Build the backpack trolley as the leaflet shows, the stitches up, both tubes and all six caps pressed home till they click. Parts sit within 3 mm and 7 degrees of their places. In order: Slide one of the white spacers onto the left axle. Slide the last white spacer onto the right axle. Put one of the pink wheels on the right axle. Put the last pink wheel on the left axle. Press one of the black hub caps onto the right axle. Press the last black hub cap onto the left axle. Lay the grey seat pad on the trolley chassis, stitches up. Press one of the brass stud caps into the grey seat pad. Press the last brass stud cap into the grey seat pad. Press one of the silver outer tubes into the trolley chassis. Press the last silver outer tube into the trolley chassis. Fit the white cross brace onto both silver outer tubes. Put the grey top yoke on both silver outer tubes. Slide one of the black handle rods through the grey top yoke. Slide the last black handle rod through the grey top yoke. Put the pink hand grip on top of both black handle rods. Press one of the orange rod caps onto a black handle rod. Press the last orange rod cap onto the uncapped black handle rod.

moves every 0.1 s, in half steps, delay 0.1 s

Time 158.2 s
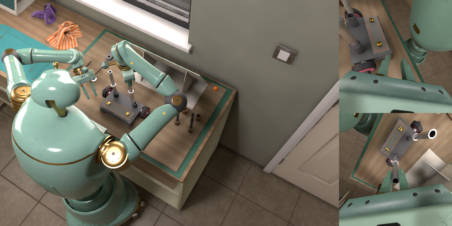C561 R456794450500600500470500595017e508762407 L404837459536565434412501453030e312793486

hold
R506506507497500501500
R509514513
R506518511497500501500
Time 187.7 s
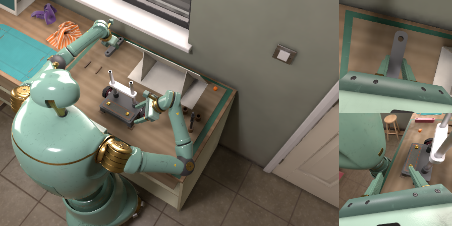C561 R462818422423564502503501600070e518819360 L422848554518594528584500445032e360809490

L492480488500508500500
L485458475500518500500e471508502
L475434458500528500500e455502506
L470418445500536500500
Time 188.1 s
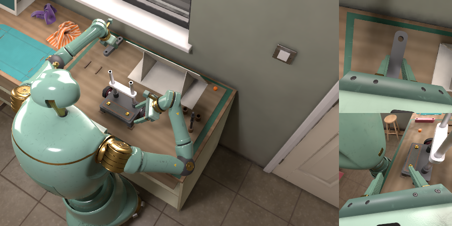C561 R462818422423564502503501600070e518819361 L420842551521594527579500438032e354810491

L470408436500540500500
L473406430497540501500
L481410427497540501500
L491414423497542501500
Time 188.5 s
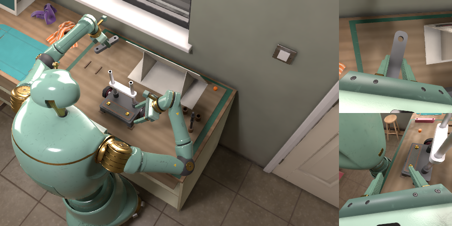C561 R462818422423564502503501600070e518819361 L415824538527594521559501419032e343804493

L502420415499542502500
L510424408499540502500
L516430404497540501500
L521434402497542501500
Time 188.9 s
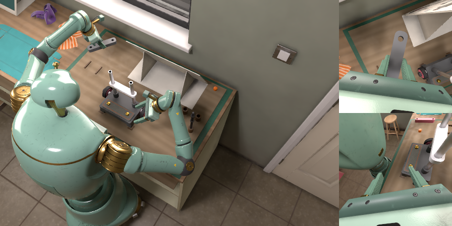C561 R462818422423564502503501600070e518819361 L415810523531594514537502407032e340797494

L524434401497542501500
L524432399497542501500
L527436398498540499500
L532444398500540500500
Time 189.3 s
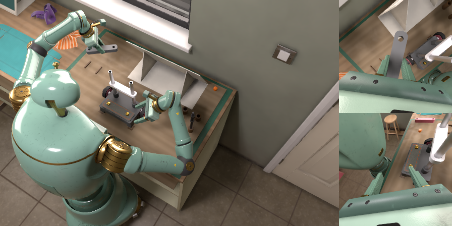C561 R462818422423564502503501600070e518819361 L420796503533594504509501400032e343787496

L540454399500540500500
L548464401497542501500
L558480403497542501500
L566490405498540499500e585484488
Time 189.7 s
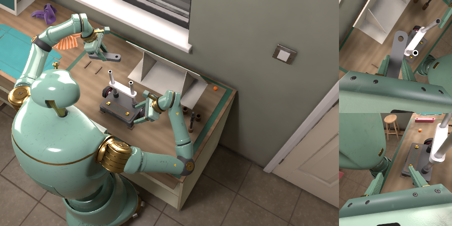C561 R462818422423564502503501600070e518819361 L430786480532595493477501403032e357777496

L570498409500538500500e587492483
L566502418501536498500
L550508439499528497500
L531514461499516497500
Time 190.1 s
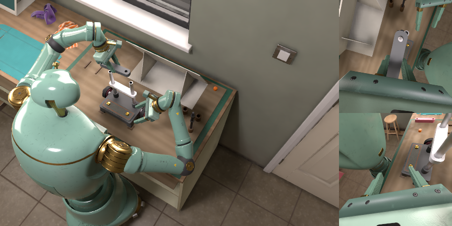C561 R462818422423564502503501600070e518819361 L444786463528595485452501412032e374777493

L512514484498508499500
L504512495
L500506500500500500500
L500502500
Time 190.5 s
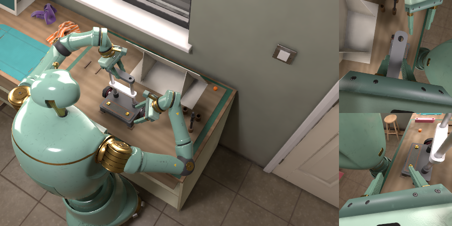C561 R462818422423564502503501600070e518819361 L447789460528594483447500415032e376779492

hold
hold
L496504500
L495510502
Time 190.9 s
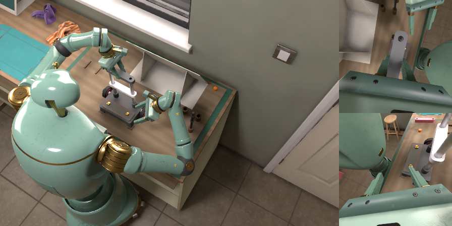C561 R462818422423564502503501600070e518819361 L447790460528594483447500415032e376780492

L497510503
L497508501502500501500
hold
hold
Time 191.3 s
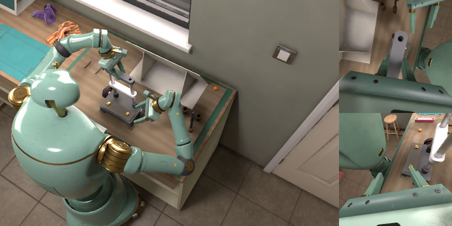C561 R462818422423564502503501600070e518819361 L446792460528595484447501415032e375781492

hold
L501500498
hold
L499500497
L499500497497498501500
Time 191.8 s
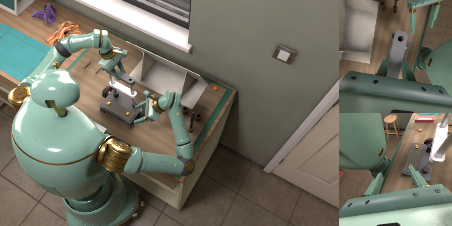C561 R462818422423564502503501600070e518819361 L447792460528595484447501415032e376781492

L499502497
hold
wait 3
L498500499
L498504499
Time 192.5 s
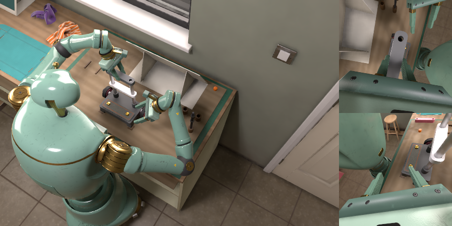C561 R462818422423564502503501600070e518819361 L447792460527595483448499415032e376782492

L500506500
L500506500
L498508499
hold
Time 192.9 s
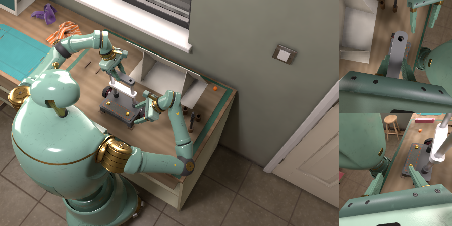C561 R462818422423564502503501600070e518819360 L447793460527595483448500415032e375782492

hold
hold
L500502500
L500498500
L497492501
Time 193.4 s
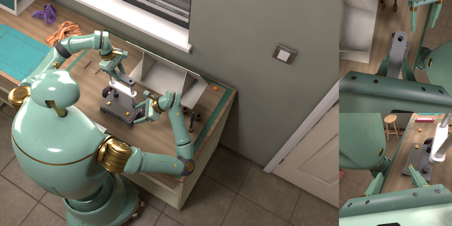C561 R462818422423564502503501600070e518819361 L447794460527595483448500414032e375782492

L497488501
L498486499
L499490497
L499498497
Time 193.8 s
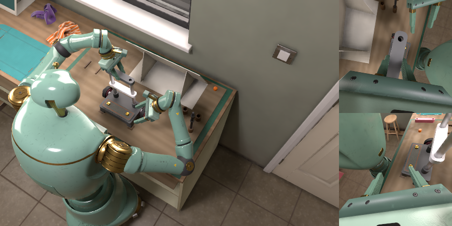C561 R462818422423564502503501600070e518819361 L446791460527595483448499415032e375781492

hold
L500502500
hold
hold
